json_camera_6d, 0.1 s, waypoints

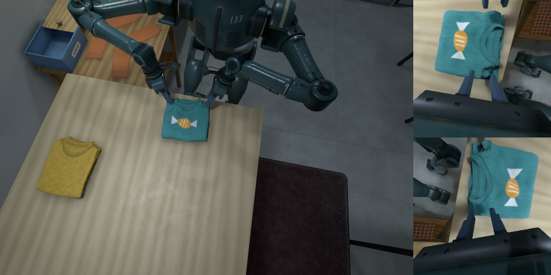R -165 -175 924, 26 55 80, 25 76 -60, 34. L 9 -159 920, -46 51 73, 12 -77 62, 34. Base. Camera 884, 4 -33 -94
{"right": {"position": [-0.165, -0.175, 0.924], "rotation": [0.934, -0.352, -0.058, 0.249, 0.760, -0.600], "gripper": 0.034}, "left": {"position": [0.009, -0.159, 0.920], "rotation": [-0.880, -0.375, -0.290, 0.125, -0.774, 0.621], "gripper": 0.034}, "base": [0.000, 0.000, 0.000]}

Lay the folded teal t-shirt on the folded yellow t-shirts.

{"right": {"position": [-0.168, -0.179, 0.918], "rotation": [0.939, -0.337, -0.071, 0.224, 0.753, -0.619], "gripper": 0.034}, "left": {"position": [0.014, -0.160, 0.913], "rotation": [-0.876, -0.391, -0.282, 0.129, -0.754, 0.644], "gripper": 0.034}, "base": [0.000, 0.000, 0.000]}
